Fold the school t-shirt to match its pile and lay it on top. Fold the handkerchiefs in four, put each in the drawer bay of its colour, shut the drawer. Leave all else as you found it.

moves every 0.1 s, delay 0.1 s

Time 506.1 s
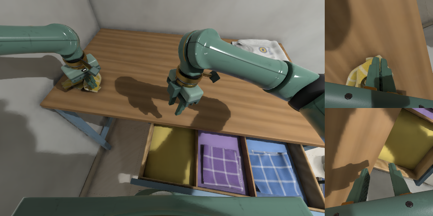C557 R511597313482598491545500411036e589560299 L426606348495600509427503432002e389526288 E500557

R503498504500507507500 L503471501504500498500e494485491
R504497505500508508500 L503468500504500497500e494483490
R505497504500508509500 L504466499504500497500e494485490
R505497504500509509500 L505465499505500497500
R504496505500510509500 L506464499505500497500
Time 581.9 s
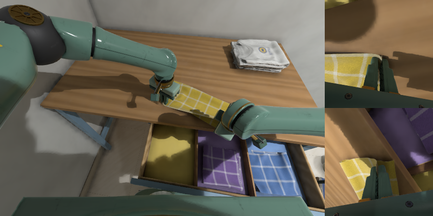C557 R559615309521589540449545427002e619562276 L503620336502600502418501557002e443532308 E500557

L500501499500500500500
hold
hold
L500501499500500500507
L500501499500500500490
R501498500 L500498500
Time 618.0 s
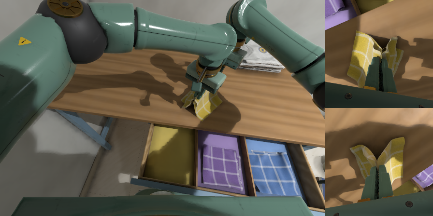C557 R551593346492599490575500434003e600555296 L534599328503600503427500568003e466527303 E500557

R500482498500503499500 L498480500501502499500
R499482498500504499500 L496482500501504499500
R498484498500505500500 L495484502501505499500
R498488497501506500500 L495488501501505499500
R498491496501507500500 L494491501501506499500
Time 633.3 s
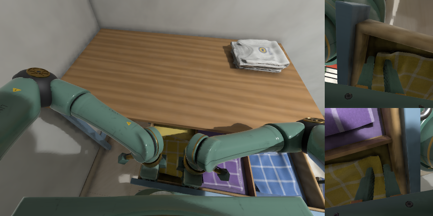C557 R521635265489598485485484402018e598581282 L496636269510598484515514598018e426559303 E500557

R501486501496500501500 L500486499
R503487503497500500500 L500488502500500500500
R505488506498500500500 L500489505503500499500
R509489509 L501489508504500499500
R512489511498500500500 L502490510504500499500
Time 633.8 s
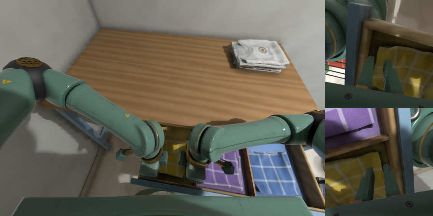C557 R522629266488597480485478404018e600576285 L496629269510598483515515598018e426553305 E500557

R515489513 L503491512504500500500
R516489515499500500500 L502492513505500500500
R517489514 L502494513506500500500
R517490513499500500500 L502496512507500499500
R517492513 L503497511507500499500
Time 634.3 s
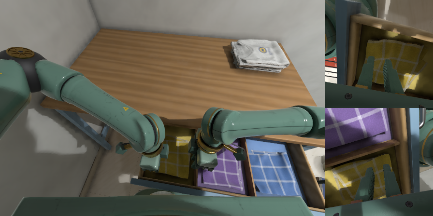C557 R529623274488597478485476404018e608568283 L497625276510599492515506599018e427548306 E500557

R517493513 L503497511507500500500
R518493512 L503497511508500501500
R518494512 L502497511507500500500
R517496512 L502498509506500500500
R515497510 L502499509506500500500
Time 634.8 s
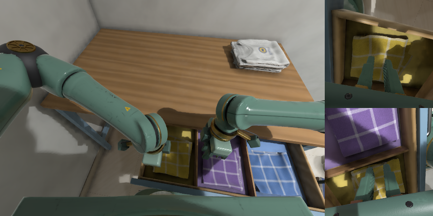C557 R539619280488597477485475404018e616562279 L498623282511599505516493599018e429546307 E500557

R513497509 L502499507505500500500
R510498507 L501499506503500500500
R505499504
R502499501 L500500501501500500500
hold
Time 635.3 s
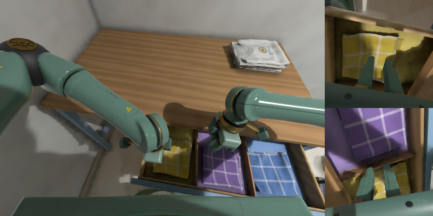C557 R545618285488597477485475404018e620559276 L499623286511599512516487598018e430545307 E500557

hold
L501501503502500500482
L502502507504500500500
L504505510507500501500
L505507511509500501500
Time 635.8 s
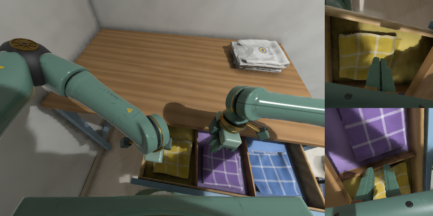C557 R545618285488597477485475404018e620559276 L499623287511598515515484597000e431545307 E500557

L506508513509499500500
L506509515509499500500
L506510516510499501500
L507511515510500501500
L507513515509500500500
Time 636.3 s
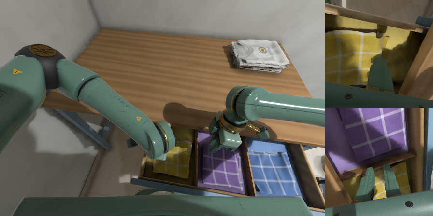C557 R545618285488597477485475404018e621559276 L502628295509595531515468594000e438548307 E500557

L506514515509499500500
L506514515508499500500
L507514514508500500500
L505513512507500500500
L504510508505499500500
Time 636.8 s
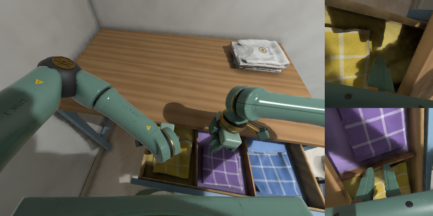C557 R545618285488597477485475404018e620559276 L506636303508589545514454588000e443554306 E500557

L502505504
hold
hold
L500499500
L500500500
L500502501
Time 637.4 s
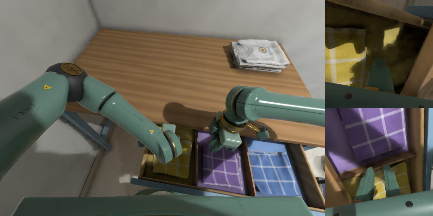C557 R545618285488597477485475404018e620559276 L507639305507587549514450586000e445557305 E500557

L500505501
L501507503
L501507503
L500506502
L500506502
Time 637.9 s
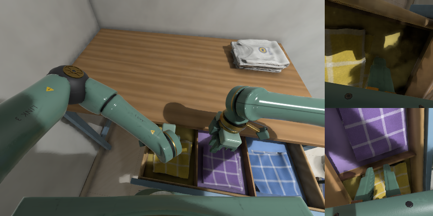C557 R545618285488597477485475404018e620559276 L507641306507587549514450586000e445559304 E500557

hold
hold
hold
hold
L498503500
L496503501
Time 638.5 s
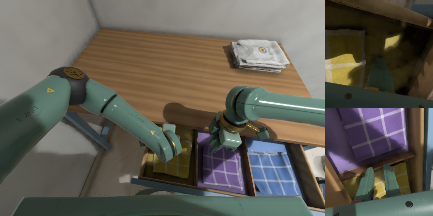C557 R545618285488597477485475404018e620559276 L507642307508587549514450586000e445559304 E500557

L493503500
L491502500
L490502499
L490502499
L490502499
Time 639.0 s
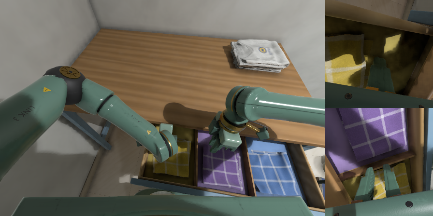C557 R545618285488597477485475404018e620559276 L505642307508587549513450586000e442559304 E500557

L490503499
L491502498
L491502498
L492502498
L493502498
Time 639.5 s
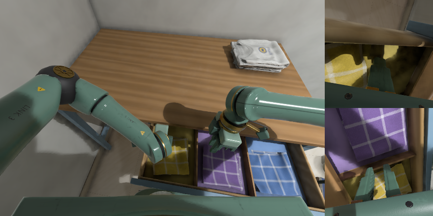C557 R545618285488597477485475404018e620559276 L500642306508587549513450586000e439559305 E500557

hold
hold
hold
L497502499499500501500
L495502498499499502500
L494502496499498503500
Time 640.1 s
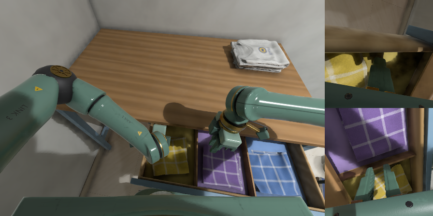C557 R545618285488597477485475404018e620559276 L498642306507587549514450586000e437558305 E500557

L493502495499498504500
L493502495499498504500
L493501495499498504500
L493501495498499503500
L494501496498499503500
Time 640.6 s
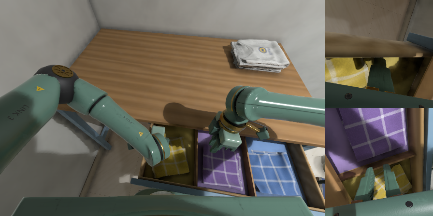C557 R545618285488597477485475404018e620559276 L495642304501588548514452587000e438558305 E500557

L496501497
hold
hold
hold
L500497498
L500493496499500501500
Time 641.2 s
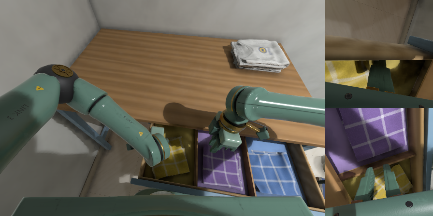C557 R545618285488597477485475404018e620559276 L494642303499588547514453587000e438558305 E500557

L502488495497500500500
L503485492494500500500
L506484489492501499500
L509485487491501499500
L511487487492501499500
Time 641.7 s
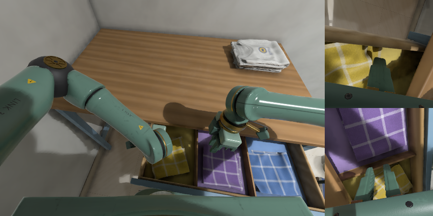C557 R545618285488597477485475404018e620559276 L496635299500592539515462591000e438553306 E500557

L512488488493501499500
L508493492
L503498497498500500500
hold
hold
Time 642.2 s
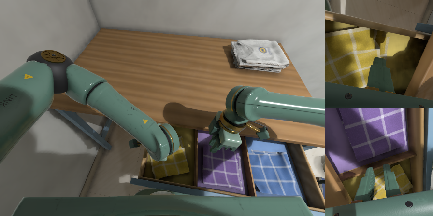C557 R545618285488597477485475404018e620559276 L500632295501595531515470594000e440551307 E500557

L502499497499498499540
L504499494497496499540
L506500492494495499540
L507501491493493498520
L508501490492492498500
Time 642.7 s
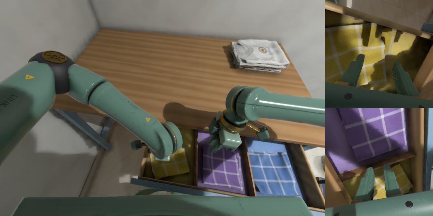C557 R545618285488597477485475404018e620559276 L502632292501597525509475596060e441551306 E500557

L509502490491491498500
L508502490491491498500
L507503490492492498500
L506505490493493499500
L506507491494493500500
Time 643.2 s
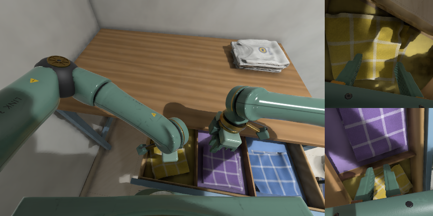C557 R545618285488597477485475404018e620559276 L506633287501599510493490599060e442554306 E500557

L506508492494493500500
L505510493494494500500
L503512495496495500500
L501512498497497500500
L500511499
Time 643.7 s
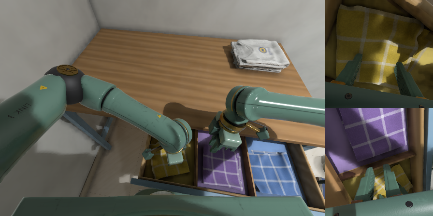C557 R545618285488597477485475404018e620559276 L509639284500600501482499598060e444558304 E500557

L500510500
L500509500
L499506499
L499503499
L500501499500499500500
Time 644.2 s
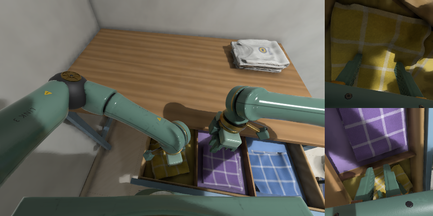C557 R545618285488597477485475404018e620559276 L509643284500600500482500598060e444562303 E500557

hold
hold
L500501499500502500500
L500501500500504500500
L500501499500506500500
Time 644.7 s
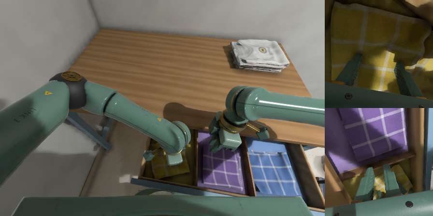C557 R545618285488597477485475404018e620559276 L509643284500600500483500598060e444562303 E500557

L501501499500507500500
L501501499500509500500
L501501500500510500500
L501501500500510500500
L501501499500510500500
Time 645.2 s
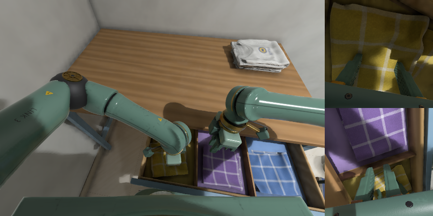C557 R545618285488597477485475404018e620559276 L509643284500600500497500600060e444562303 E500557

L501501499500510500500
L501502500500510501500
L501501500500508501500
L500501500500506500500
L500501500500504500500
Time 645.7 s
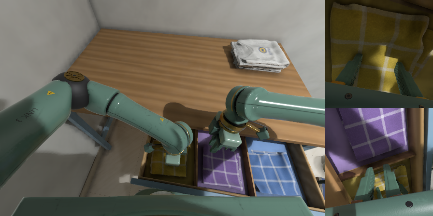C557 R545618285488597477485475404018e620559276 L510643284500600500513500599060e446562303 E500557

hold
hold
L500498499
L500493499
L499488500
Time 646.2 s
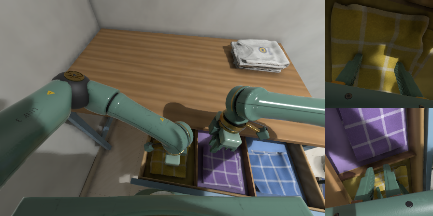C557 R545618285488597477485475404018e620559276 L510643284500600500516500599060e446562303 E500557

L498483500
L498479499
L498475501499500499500
L496471501
L493469502500500498500
